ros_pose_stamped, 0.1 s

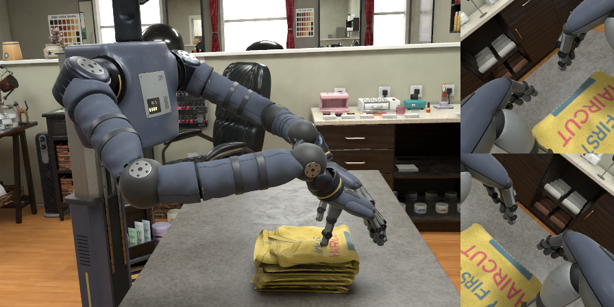R 653 -121 121, -8 16 -98, 83 56 2, 96, tips 15 -9 124, 21 103 125, 4 102 126, -12 103 122, -28 101 104. L 616 -8 121, 2 -17 -98, -100 -4 -2, 96, tips 15 9 124, 21 -102 125, 4 -102 126, -13 -103 122, -27 -95 107. Base. Camera 834 -1110 543, -40 89 -23, 91 41 -4
right_pose: {position: {x: 0.6525, y: -0.1208, z: 0.1214}, orientation: {x: -0.468, y: -0.879, z: -0.051, w: 0.073}}
right_gripper: {position: 0.0960}
right_thumb: {thumb_x: 0.0151, thumb_y: -0.0087, thumb_z: 0.1240}
right_index: {index_x: 0.0212, index_y: 0.1031, index_z: 0.1250}
right_middle: {middle_x: 0.0036, middle_y: 0.1019, middle_z: 0.1255}
right_ring: {ring_x: -0.0122, ring_y: 0.1026, ring_z: 0.1223}
right_little: {little_x: -0.0279, little_y: 0.1012, little_z: 0.1040}
left_pose: {position: {x: 0.6162, y: -0.0080, z: 0.1210}, orientation: {x: 0.718, y: -0.690, z: 0.069, w: 0.054}}
left_gripper: {position: 0.0958}
left_thumb: {thumb_x: 0.0149, thumb_y: 0.0086, thumb_z: 0.1240}
left_index: {index_x: 0.0212, index_y: -0.1022, index_z: 0.1250}
left_middle: {middle_x: 0.0036, middle_y: -0.1021, middle_z: 0.1259}
left_ring: {ring_x: -0.0130, ring_y: -0.1028, ring_z: 0.1219}
left_little: {little_x: -0.0268, little_y: -0.0954, little_z: 0.1067}
base: {forward: 0.0000, left: 0.0000, turn_left: 0.000}

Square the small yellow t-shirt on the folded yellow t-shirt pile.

right_pose: {position: {x: 0.6524, y: -0.1207, z: 0.1221}, orientation: {x: -0.470, y: -0.877, z: -0.024, w: 0.097}}
right_thumb: {thumb_x: 0.0152, thumb_y: -0.0122, thumb_z: 0.1235}
right_index: {index_x: 0.0211, index_y: 0.1055, index_z: 0.1244}
right_middle: {middle_x: 0.0037, middle_y: 0.1060, middle_z: 0.1253}
right_ring: {ring_x: -0.0122, ring_y: 0.1071, ring_z: 0.1213}
right_little: {little_x: -0.0279, little_y: 0.1043, little_z: 0.1023}
left_pose: {position: {x: 0.6170, y: -0.0084, z: 0.1218}, orientation: {x: 0.720, y: -0.687, z: 0.053, w: 0.086}}
left_gripper: {position: 0.0960}
left_thumb: {thumb_x: 0.0150, thumb_y: 0.0120, thumb_z: 0.1234}
left_index: {index_x: 0.0211, index_y: -0.1056, index_z: 0.1248}
left_middle: {middle_x: 0.0036, middle_y: -0.1061, middle_z: 0.1256}
left_ring: {ring_x: -0.0130, ring_y: -0.1065, ring_z: 0.1217}
left_little: {little_x: -0.0278, little_y: -0.1013, little_z: 0.1037}
